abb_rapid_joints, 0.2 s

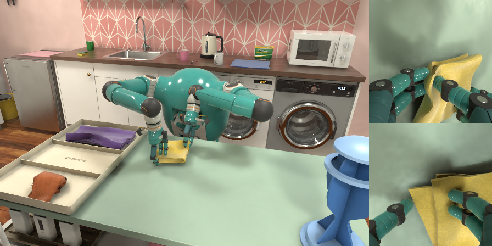R joints 131 40 -81 74 -69 93 63, 544 -1 825, -17 5 -98, -99 -1 17, 47, tips 0 -32 145, 12 31 146, -12 32 146. L joints 121 58 -64 142 -106 100 109, 426 77 837, 49 -5 -87, 87 2 49, 3, tips 0 10 144, 12 -10 145, -12 -9 145. Torso joints 278. Base. Camera 1433 367 1408, -88 -26 -41, -29 96 1
T_ROB_R: MoveAbsJ [131.4,39.8,-81.2,74.1,-68.8,92.8,63.2], vmax, fine, tool0;
T_ROB_R: g_MoveTo 46.6;
T_ROB_R: Set_thumb [0.0,-32.2,145.2];
T_ROB_R: Set_index [11.5,31.3,146.1];
T_ROB_R: Set_middle [-11.5,31.6,146.3];
T_ROB_L: MoveAbsJ [120.9,58.4,-64.4,142.2,-105.5,100.2,108.9], vmax, fine, tool0;
T_ROB_L: g_MoveTo 2.7;
T_ROB_L: Set_thumb [0.0,10.5,143.9];
T_ROB_L: Set_index [11.5,-9.9,144.7];
T_ROB_L: Set_middle [-11.5,-8.9,145.3];
Set_torso [278.4];
Set_base [0.0,0.0,0.0];

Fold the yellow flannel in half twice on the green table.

T_ROB_R: MoveAbsJ [131.0,39.7,-82.1,74.1,-68.8,91.7,62.9], vmax, fine, tool0;
T_ROB_R: g_MoveTo 44.2;
T_ROB_R: Set_thumb [0.0,-29.3,144.7];
T_ROB_R: Set_index [11.5,29.5,146.1];
T_ROB_R: Set_middle [-11.5,29.2,146.3];
T_ROB_L: MoveAbsJ [120.4,58.4,-64.8,142.2,-106.2,99.9,108.9], vmax, fine, tool0;
T_ROB_L: g_MoveTo 0.0;
T_ROB_L: Set_thumb [0.0,-11.3,131.8];
T_ROB_L: Set_index [11.5,5.3,137.3];
T_ROB_L: Set_middle [-11.5,7.2,137.7];
Set_torso [281.9];
Set_base [-0.1,-0.1,0.0];
